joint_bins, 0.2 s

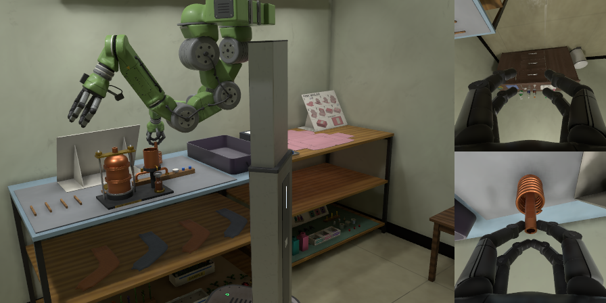R joints 18 36 4 51 141 77 104, 673 -464 923, 32 -39 -87, 77 64 0, 13, tips 18 -13 146, 18 16 146, -18 6 145, -18 -4 145. L joints 46 -30 86 92 120 148 29, 374 491 1241, 40 41 -82, -71 71 0, 45, tips 18 31 146, 18 -31 147, -18 -31 147, -18 31 146. Torso joints 833. Base. Camera -481 1487 1454, 33 -91 -26, -94 -34 -4

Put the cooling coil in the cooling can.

127 118 146 148 118 162 107 0 128 128 128 128 128 128 128 128 128 128 128 128 128 128 128 128 128 128 128 93 128 128 128 128 128 128 128 128 128 128 128 128 128 128 128 128
